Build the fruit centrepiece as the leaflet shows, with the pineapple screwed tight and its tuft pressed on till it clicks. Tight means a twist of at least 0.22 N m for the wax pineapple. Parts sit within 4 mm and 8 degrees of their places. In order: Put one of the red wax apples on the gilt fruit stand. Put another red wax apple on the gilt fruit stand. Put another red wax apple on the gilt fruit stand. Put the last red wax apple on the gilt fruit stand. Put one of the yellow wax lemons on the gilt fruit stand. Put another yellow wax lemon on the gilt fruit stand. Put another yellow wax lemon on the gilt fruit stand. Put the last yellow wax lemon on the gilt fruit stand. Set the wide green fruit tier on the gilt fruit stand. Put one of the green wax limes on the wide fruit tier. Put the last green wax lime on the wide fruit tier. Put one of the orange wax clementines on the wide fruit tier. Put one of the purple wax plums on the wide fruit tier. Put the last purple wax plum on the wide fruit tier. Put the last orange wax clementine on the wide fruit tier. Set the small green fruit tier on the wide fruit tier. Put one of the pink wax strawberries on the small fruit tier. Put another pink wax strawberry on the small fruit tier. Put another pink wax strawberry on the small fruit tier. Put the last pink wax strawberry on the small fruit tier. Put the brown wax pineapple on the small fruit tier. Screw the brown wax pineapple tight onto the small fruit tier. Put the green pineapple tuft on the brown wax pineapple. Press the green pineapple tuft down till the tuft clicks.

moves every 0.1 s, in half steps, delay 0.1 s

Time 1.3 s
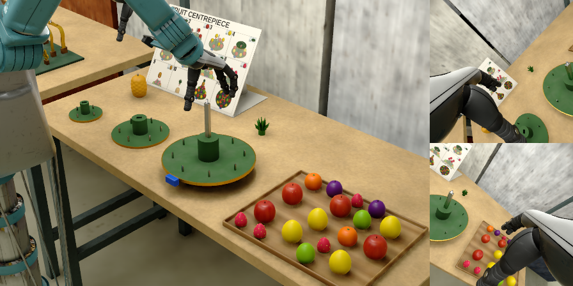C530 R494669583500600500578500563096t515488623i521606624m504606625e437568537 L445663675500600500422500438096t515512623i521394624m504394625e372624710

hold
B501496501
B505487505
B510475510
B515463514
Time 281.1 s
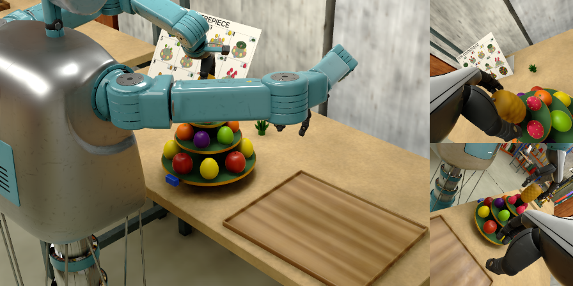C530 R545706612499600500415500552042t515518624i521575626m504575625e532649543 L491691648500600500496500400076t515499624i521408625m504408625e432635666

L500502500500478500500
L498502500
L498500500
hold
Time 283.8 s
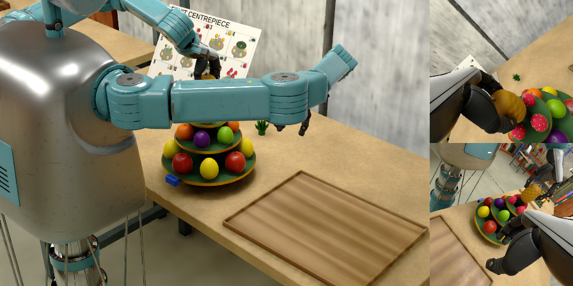C530 R545705612499600500415499552042t515518624i521575626m504575625e532649543 L491691649500600501436500423047t514484624i521421625m504422625e420636680

L500500498500572500500
L500498498500572500500
L500500498500572500500t502493499
L500500498500572500500
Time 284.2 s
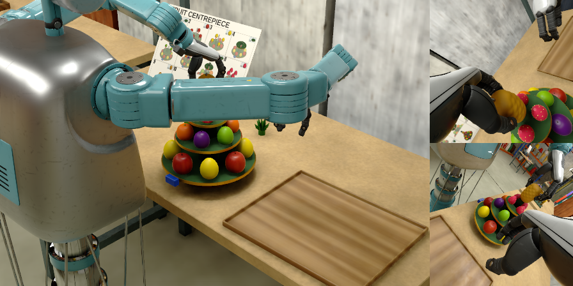C530 R545706612499600500415499552042t515518624i521575626m504575625e532649543 L491691649500600501406500466047t514484624i521422625m504422625e411639688

L500500498500572500500e468512522
L500500498498572500500e475510516
L498500498498574500500e485520511
L500500498500574500500
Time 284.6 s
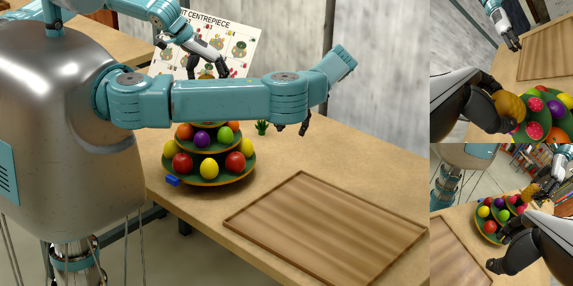C530 R545706612499600500415500552042t515518624i521575626m504575625e532649543 L491691649500600501401500511047t514484624i521422625m504422625e406641692

L500500498500572500500
L500500498500572500500
L498500498500574500500
L498500498500574500500
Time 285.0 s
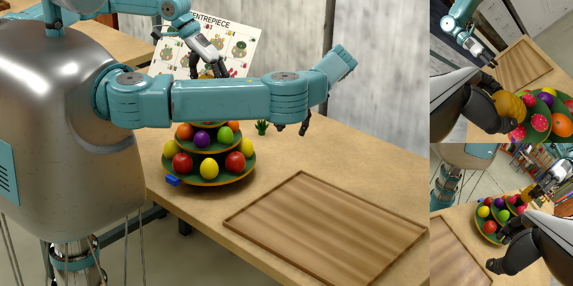C530 R545705612499600500415500552042t515518624i521575626m504575625e532649543 L491691649501600500420500560047t515485624i521423625m504423625e407647692

L498500496500574500500e546512469
L498500496502572500500e551500464
L498500498502572500500e557498456
L498500498502574502500e562498446
